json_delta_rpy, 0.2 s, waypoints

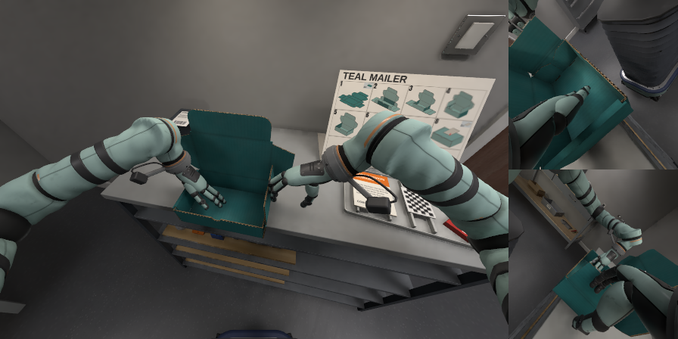R 421 -78 957, 2 11 -99, 23 97 12, 51, tips 13 7 104, 18 72 106, 4 71 105. L 492 176 865, 6 35 -93, 12 93 36, 25, tips 47 -87 63, 22 -121 81, 4 -128 86. Base. Head 0 31. Camera 209 -2 1268, 70 0 -71, 0 -100 0

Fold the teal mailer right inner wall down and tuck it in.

{"right": {"position": {"x": 7.5, "y": 12.8, "z": -1.0}, "rotation": {"roll": 4.3, "pitch": -1.1, "yaw": 0.7}, "grip": 0.59, "thumb": {"thumb_x": 0.3, "thumb_y": 2.1, "thumb_z": 0.0}, "index": {"index_x": 0.0, "index_y": -1.5, "index_z": 0.1}, "middle": {"middle_x": 0.0, "middle_y": -1.6, "middle_z": 0.0}}, "left": {"position": {"x": 0.6, "y": 4.6, "z": -8.2}, "rotation": {"roll": 3.3, "pitch": 0.1, "yaw": 0.0}, "grip": 0.13, "index": {"index_x": -0.2, "index_y": 0.2, "index_z": 0.0}, "middle": {"middle_x": 0.8, "middle_y": 18.7, "middle_z": 15.1}}, "base": {"forward": -0.2, "left": 0.0, "turn_left": 0.0}, "head": {"pan": -0.1, "tilt": 0.0}}
